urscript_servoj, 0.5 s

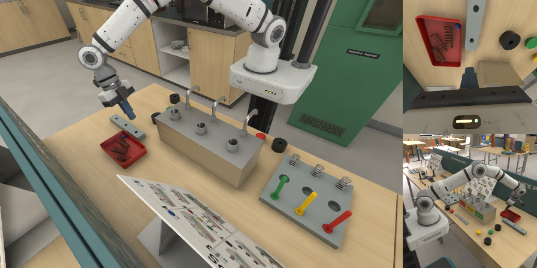R joints 26 57 67 16 70 46, 657 -226 133, -8 33 -94, -98 -19 1, 0. Torso joints 580. Base. Camera 903 322 556, -55 -46 -70, -63 78 -2
servoj([0.4550, 0.9897, 1.1742, 0.2856, 1.2171, 0.7942])
rq_move(255)
set_torso([0.580])
set_base([0.000, 0.000, 0.0000])

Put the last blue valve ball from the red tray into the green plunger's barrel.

servoj([0.4318, 1.0612, 1.1102, 0.0832, 1.0221, 1.0489])
